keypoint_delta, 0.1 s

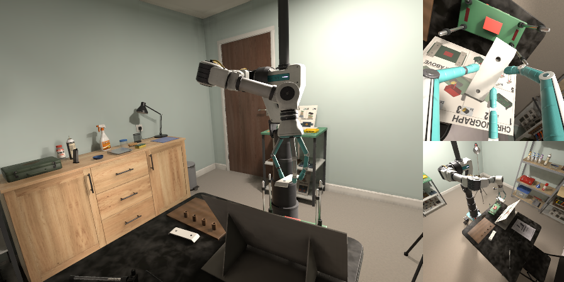R 261 315 718, 0 98 -18, 75 -12 -66, 52, tips 0 -37 199, 23 15 199, -28 15 199. Camera 1307, -2 22 98, 100 8 0

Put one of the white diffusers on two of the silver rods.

R559501494504497516492512547t500508499i496492498m500497500
